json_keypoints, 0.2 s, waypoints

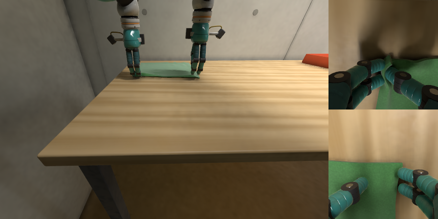R 691 -120 35, 6 0 -100, -100 1 -6, 39, tips 0 -29 146, 12 27 147, -12 27 147. L 687 111 18, 5 0 -100, 100 0 5, 0, tips 0 11 146, 12 -5 147, -12 -5 147. Base. Head 0 32. Camera 188 0 155, 85 0 -53, 0 -100 0
{"right": {"points": [683.3, -119.6, 155.1, 719.7, -119.9, 37.0, 661.3, -119.6, 33.5], "thumb": [0.0, -28.6, 145.7], "index": [11.5, 26.8, 146.9], "middle": [-11.5, 27.4, 146.7]}, "left": {"points": [681.0, 111.2, 138.0, 697.3, 110.9, 18.7, 677.4, 110.9, 17.7], "thumb": [0.0, 11.0, 145.5], "index": [11.5, -5.5, 147.2], "middle": [-11.5, -4.7, 146.8]}, "base": [0.0, 0.0, 0.000], "head": [0.001, 0.559]}

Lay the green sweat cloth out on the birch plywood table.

{"right": {"points": [681.2, -118.3, 152.1, 716.9, -119.1, 33.8, 658.1, -118.3, 30.7], "thumb": [0.0, -28.5, 145.7], "index": [11.5, 26.9, 147.0], "middle": [-11.5, 27.5, 146.6]}, "left": {"points": [680.5, 111.8, 136.0, 697.0, 111.8, 16.7, 677.0, 111.8, 15.6], "thumb": [0.0, -21.1, 126.1], "index": [11.5, 19.2, 132.6], "middle": [-11.5, 19.8, 132.3]}, "base": [0.0, 0.1, 0.000]}
